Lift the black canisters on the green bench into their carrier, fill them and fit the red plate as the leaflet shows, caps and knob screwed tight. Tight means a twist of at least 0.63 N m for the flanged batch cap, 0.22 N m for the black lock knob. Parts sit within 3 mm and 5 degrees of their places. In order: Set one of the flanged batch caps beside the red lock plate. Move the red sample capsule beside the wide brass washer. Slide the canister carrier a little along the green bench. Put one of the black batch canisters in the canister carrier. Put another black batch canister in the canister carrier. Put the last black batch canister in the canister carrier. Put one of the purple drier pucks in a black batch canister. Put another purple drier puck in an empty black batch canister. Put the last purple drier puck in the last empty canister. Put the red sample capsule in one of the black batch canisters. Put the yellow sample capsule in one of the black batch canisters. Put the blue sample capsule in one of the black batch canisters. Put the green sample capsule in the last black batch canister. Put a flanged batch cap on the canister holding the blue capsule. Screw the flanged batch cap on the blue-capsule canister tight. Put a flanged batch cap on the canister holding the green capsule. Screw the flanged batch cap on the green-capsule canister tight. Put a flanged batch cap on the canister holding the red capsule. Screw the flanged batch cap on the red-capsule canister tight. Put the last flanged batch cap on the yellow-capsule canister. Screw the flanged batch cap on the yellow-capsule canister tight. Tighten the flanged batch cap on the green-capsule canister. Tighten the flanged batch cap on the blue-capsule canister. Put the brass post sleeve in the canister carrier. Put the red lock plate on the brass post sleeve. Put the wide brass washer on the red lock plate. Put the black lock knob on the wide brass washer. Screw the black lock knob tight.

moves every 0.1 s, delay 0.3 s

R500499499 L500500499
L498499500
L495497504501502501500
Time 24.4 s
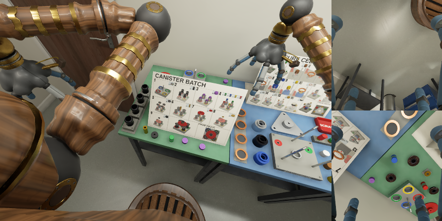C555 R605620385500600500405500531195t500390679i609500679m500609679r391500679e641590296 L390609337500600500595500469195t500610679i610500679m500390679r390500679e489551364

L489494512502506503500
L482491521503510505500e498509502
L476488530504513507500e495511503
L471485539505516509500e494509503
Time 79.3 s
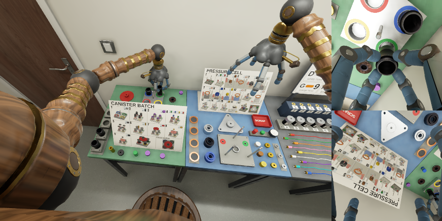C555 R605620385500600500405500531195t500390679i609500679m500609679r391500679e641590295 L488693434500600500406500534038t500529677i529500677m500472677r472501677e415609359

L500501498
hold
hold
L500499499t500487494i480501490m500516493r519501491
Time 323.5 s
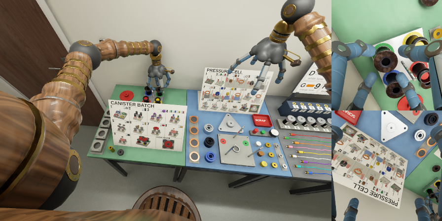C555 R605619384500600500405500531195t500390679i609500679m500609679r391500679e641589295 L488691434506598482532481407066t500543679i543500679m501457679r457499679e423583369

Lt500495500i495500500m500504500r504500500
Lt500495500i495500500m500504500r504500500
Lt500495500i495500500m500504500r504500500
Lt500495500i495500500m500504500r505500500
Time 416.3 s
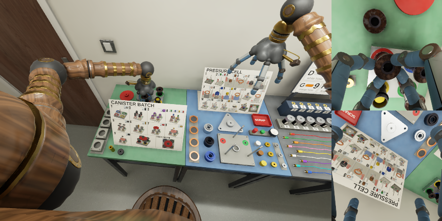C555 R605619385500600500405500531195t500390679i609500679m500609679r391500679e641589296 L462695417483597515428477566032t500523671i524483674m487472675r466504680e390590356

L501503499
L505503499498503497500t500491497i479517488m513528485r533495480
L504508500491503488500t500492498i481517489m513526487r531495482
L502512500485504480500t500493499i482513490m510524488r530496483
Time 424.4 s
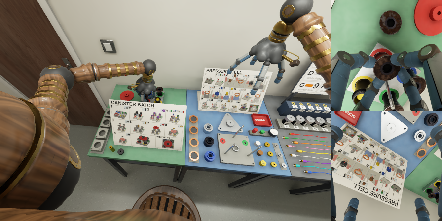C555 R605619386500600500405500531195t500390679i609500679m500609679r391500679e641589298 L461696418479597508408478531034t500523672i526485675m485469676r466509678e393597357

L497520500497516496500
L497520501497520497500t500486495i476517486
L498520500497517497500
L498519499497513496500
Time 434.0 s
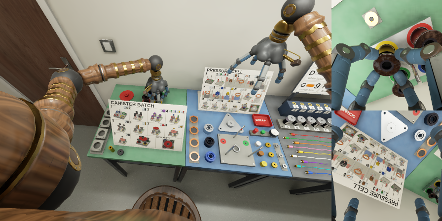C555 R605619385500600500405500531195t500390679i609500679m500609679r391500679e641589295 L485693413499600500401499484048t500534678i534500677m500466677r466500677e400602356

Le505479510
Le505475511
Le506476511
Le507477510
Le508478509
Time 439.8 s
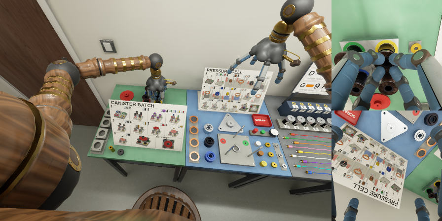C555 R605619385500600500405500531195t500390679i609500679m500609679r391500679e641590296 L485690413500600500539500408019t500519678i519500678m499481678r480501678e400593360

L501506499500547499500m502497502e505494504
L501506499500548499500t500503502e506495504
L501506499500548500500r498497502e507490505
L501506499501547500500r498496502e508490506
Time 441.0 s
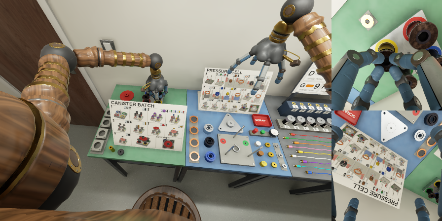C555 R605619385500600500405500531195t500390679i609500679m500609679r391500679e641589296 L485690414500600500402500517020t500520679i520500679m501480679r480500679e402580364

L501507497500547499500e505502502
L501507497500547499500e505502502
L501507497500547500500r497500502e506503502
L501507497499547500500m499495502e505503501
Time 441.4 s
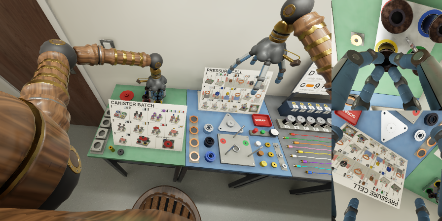C555 R605619385500600500405500531195t500390679i609500679m500609679r391500679e641589296 L485690414500600500437500578020t500520679i520500679m501480679r480498679e403577365

L501505497499547500500e506502502
L501503497499547500500m499495502r497501502e505500502
L500503498500535500500m499496502
L500503498500516499500t500504501r496501501
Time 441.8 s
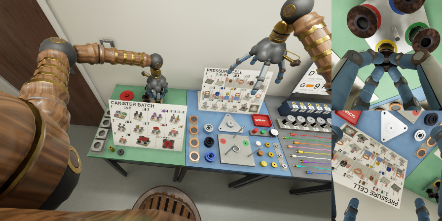C555 R605619385500600500405500531195t500390679i609500679m500609679r391500679e641589296 L485690414500600500503500600021t500520679i520500679m500480679r480498679e404576365

Li502501501
Lm500498501
L500503498t500501501i501502501
L500501498499489500500r499500501
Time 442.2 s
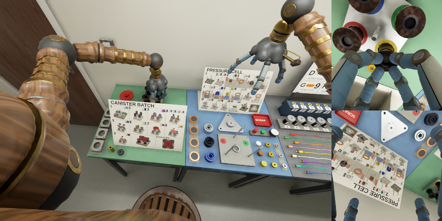C555 R605619385500600500405500531195t500390679i609500679m500609679r391500679e641589296 L485689413500600500541500591024t500522679i522498680m499478679r479500679e403575365

L500499498499470500500m501498501e504504501
L499498499500458500500t500499500i500501500m501500500r501500499
L499498499500454500500m501502499r502500499e503504501
L500499498500454500500t500498499i498500499m500503499
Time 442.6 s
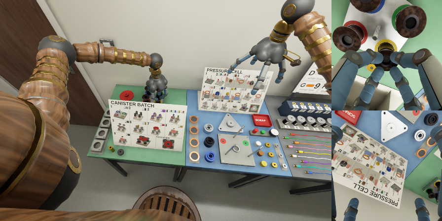C555 R605619385500600500405500531195t500390679i609500679m500609679r391500679e641589296 L486689413500600500528500596026t500523680i522500680m499477680r477500680e403575365

L500499498500454500500t500498499e504506501
L500499498500454500500r501500500e501517498
L500499499500455500500e495538491
L500500499500455500500e495538490
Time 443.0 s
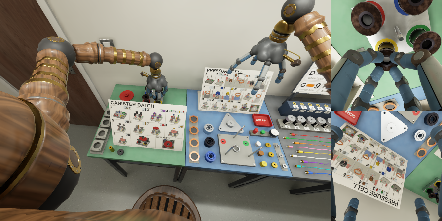C555 R605619385500600500405500531195t500390679i609500679m500609679r391500679e641589295 L485689413500600500459501591023t500521680i521501680m500479679r479500679e402576364

L499500499500454500500
L500500499500454501500
L500499499500454501500e504510499
L501499499501454500500
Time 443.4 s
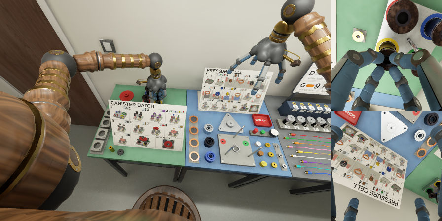C555 R605619385500600500405500531195t500390679i609500679m500609679r391500679e641589295 L485689413501600500410501543021t500520679i521500679m500480679r479500679e399589360

L500499499501453500500e503511498
L500500498500452500500
L500500498500452500500e504512498
L500500499500453500500
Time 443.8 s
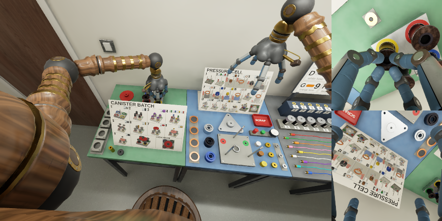C555 R605619385500600500405500531195t500390679i609500679m500609679r391500679e641589295 L485689413500600500404500472021t500520679i521500679m500480679r480500679e398593359

L500499499500453500500e505513498
L500499499500452500500
L500499499500452500500e505514497
L500500498500453500500
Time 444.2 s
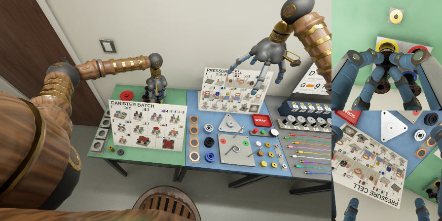C555 R605619385500600500405500531195t500390679i609500679m500609679r391500679e641589295 L485689413500600500448500415021t500520679i521500679m500480679r480500679e399599357

L500499499501453500500e505514496
L500499499501452500500
L500499499500452500500e506515496
L500500498500452500500
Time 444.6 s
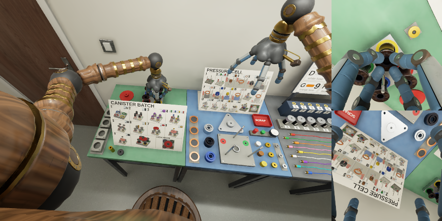C555 R605619385500600500405500531195t500390679i609500679m500609679r391500679e641589295 L485689413500600500519500402021t500520679i521500679m500480679r480500679e399605354

L500500499500453500500e508516496
L500499499500453500500
L500501499500452501500e509516495
L500504498500451501500
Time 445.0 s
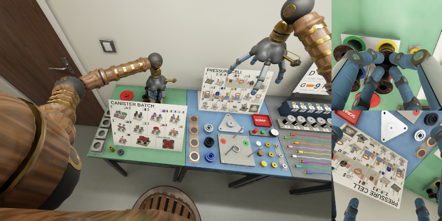C555 R605619385500600500405500531195t500390679i609500679m500609679r391500679e641589295 L485689413500600500581500441021t500520679i521500679m500480679r480500679e400613352

L500503499501464500500
L500502498501484500500i500499500e505505499
Lr500501500
hold
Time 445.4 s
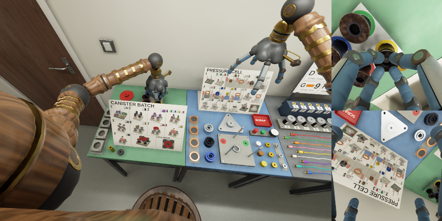C555 R605619385500600500405500531195t500390679i609500679m500609679r391500679e641589295 L485690413500600500600500510020t500520679i520501679m500480679r480499679e403620348

Li501499500
L500503499500514500500t500501500m499499500r499501500
L500505499500534500500
L500506499500546501500r499501500e499484509
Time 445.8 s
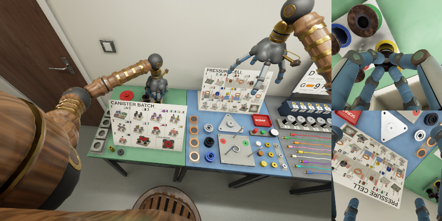C555 R605619385500600500405500531195t500390679i609500679m500609679r391500679e641589296 L485690413500600500598500518020t500520679i520500679m500480679r480499679e403620348

L499506499500549500500m501498501e498482510
L499506499500549500500t500502501r499500501e499484509
L499506499500549500500m502498501e500485508
L499506499500549500500i502501501r498499501e501485508
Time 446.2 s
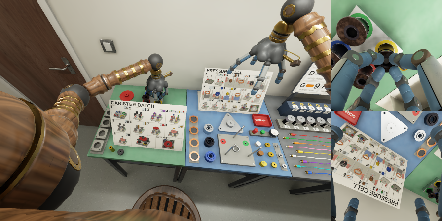C555 R605619385500600500405500531195t500390679i609500679m500609679r391500679e641589296 L486690414500600500594501467019t500519678i519499678m499481678r480501678e401614352

L500506499500549500500t500502502e502486508
L500506499500550500500t500503502i502502502m502497502r498499502e502488507
L499506499500550500500m502497502e502488507
L499506499500549500500m502497502r499498502e502488506
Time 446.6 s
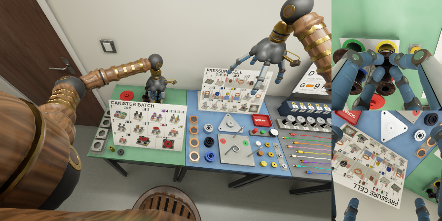C555 R605619385500600500405500531195t500390679i609500679m500609679r391500679e641590296 L485690414500600500547500412019t500519678i519499678m499481678r480501678e400607355

L500506499500549500500t500503502i503501502e503488506
L500507499500549500500t500503502e504489506
L500507499500549500500r498497501e504491505
L500507499500549500500r497496501e505492505
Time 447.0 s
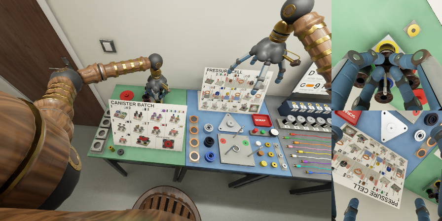C555 R605619385500600500405500531195t500390679i609500679m500609679r391500679e641589296 L485690414500600500475500403020t500520679i519500679m501480679r480502679e399600358

L500507499500550500500i504500501e505492505
L500507499500550499500e504493504
L500507499500549499500m500497501e504493504
L500507499500548499500e505494504
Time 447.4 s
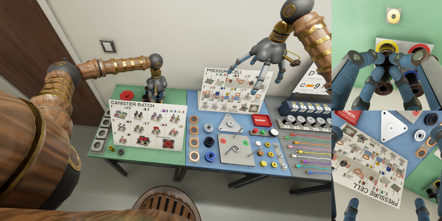C555 R605619385500600500405500531195t500390679i609500679m500609679r391500679e641589296 L485690414500600500416500445020t500520679i519501679m501480679r480500679e400594360

L501507499500548499500e505495504
L501507499500547499500e504495503
L501507499500547499500m499497502r497500502e506495504
L501507498500548499500m498497502e506489505
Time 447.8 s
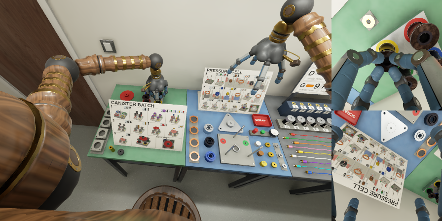C555 R605619385500600500405500531195t500390679i609500679m500609679r391500679e641589296 L485690414500600499401500516021t500520679i521501679m501480679r480498679e400589362

L501507498500547499500i502499502r497501502e507491505
L501507498500547499500t500503501i501499501e505496503
L501507498500547499500e506499503
L501507498500547500500t500504501r496500501e507501503
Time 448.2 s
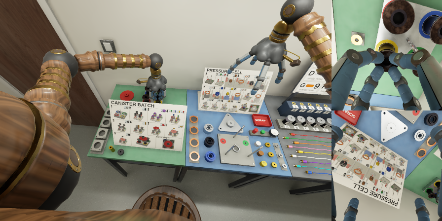C555 R605619385500600500405500531195t500390679i609500679m500609679r391500679e641589296 L485690414500600500436500577020t500520679i521501679m501480679r480499679e401583363

L501505498500547500500e506498503
L501503498500548499500m499496502r495500502e504499502
L501501498500527499500e500512498
L500499498500488499500t500502501e499521496
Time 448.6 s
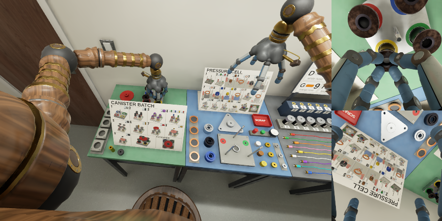C555 R605619385500600500405500531195t500390679i609500679m500609679r391500679e641589296 L485690414499600500501500600021t500521679i521499679m500480679r480500679e402580364

L499498498500463500500t500500501i500501501
L499498498500455500500t500498500i499501500m500498500r499500500
L501499498500454500500t500497499i498500499m500501499r502500499e503510499
L500499498500454500500m501503499r503500499
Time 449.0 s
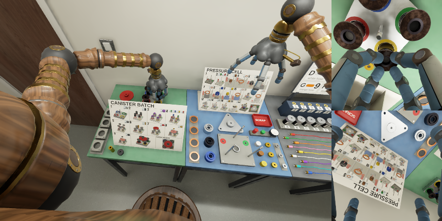C555 R605619385500600500405500531195t500390679i609500679m500609679r391500679e641589295 L485690413500600500513500599026t500523680i522500680m499478680r477500680e400585362

L500499499500454500500m501503499e503509499
L500499499500454500500r502500499
L500499499500453500500
L500500499500453500500e503512498
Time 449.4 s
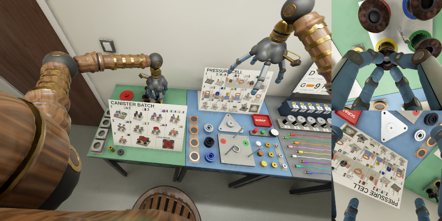C555 R605619385500600500405500531195t500390679i609500679m500609679r391500679e641589295 L485689413500600499445501584023t500521679i520500679m500478680r478500679e399589360

L500500499500453501500
L500499499500452501500e504509499
L500500498500452500500
L500499499500452500500
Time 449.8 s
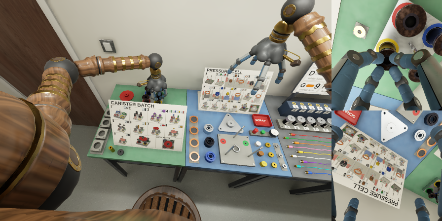C555 R605619385500600500405500531195t500390679i609500679m500609679r391500679e641589295 L485689413500600500403501526021t500521679i520500679m500480679r480500679e399594359

L500499499500453500500e504513497
L500500498501453500500
L501499498501452500500e504513497
L500500499500452500500
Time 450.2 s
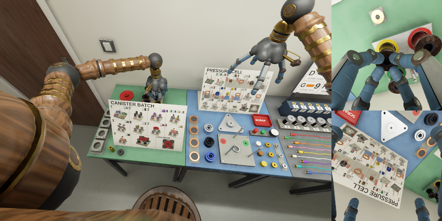C555 R605619385500600500405500531195t500390679i609500679m500609679r391500679e641589295 L485689413500600500412500453021t500521679i520500679m500480679r480500679e399599357

L500499500500452500500e506514497
L500500498500453500500
L500499499500453500500e506515496
L499500499500452500500
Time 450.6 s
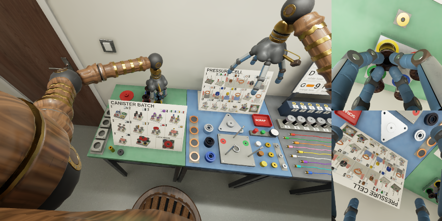C555 R605619385500600500405500531195t500390679i609500679m500609679r391500679e641589295 L485689413500600500467500406021t500521679i520500679m500480679r480500679e399605355

L500499499500452500500e508516495
L500499498500453500500
L500500498501456501500e508515496
L500500498501473501500
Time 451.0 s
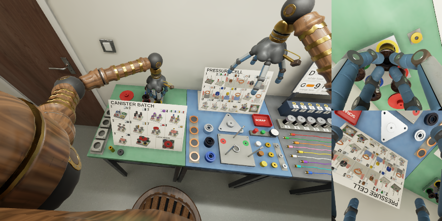C555 R605619385500600500405500531195t500390679i609500679m500609679r391500679e641589295 L485689413500600500539500408021t500521679i520500679m500480679r480500679e400612352

L500499499500491500500
hold
L500499499
L500499499500497500500
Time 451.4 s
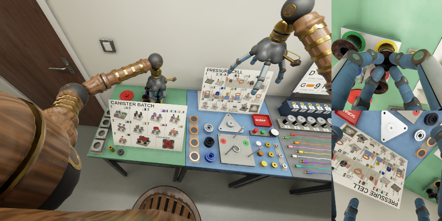C555 R605619385500600500405500531195t500390679i609500679m500609679r391500679e641589295 L485689413500600500580500440021t500521679i520500679m500480679r480500679e401616350

L500499499500479500500
L500500499500460500500e509514495
L500502499501452500500
L500504498501453501500e512517493
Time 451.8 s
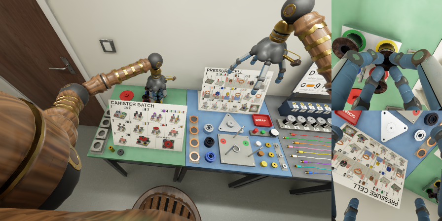C555 R605619385500600500405500531195t500390679i609500679m500609679r391500679e641589295 L485689413500600500584500446021t500521679i520500679m500480679r480500679e402618349

L500505498500485501500e507505500
L500506499500525500500e500491507
L500506499500546500500e497484510
L500506499500552500500i501501501m500499501e497482510
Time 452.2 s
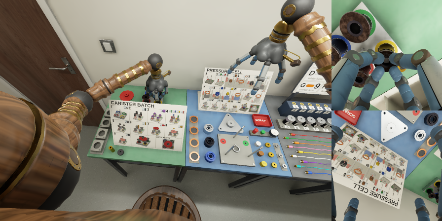C555 R605619385500600500405500531195t500390679i609500679m500609679r391500679e641589296 L485690413500600500600500507020t500520679i520500679m500480679r480500679e405624346

L500506499500551500500i502501501r499500501e498483510
L499506499500550500500t500502501m501498501e498484509
L499506499500550500500i503502501m502498501r499499501e499485508
L500506499500550500500e500485508
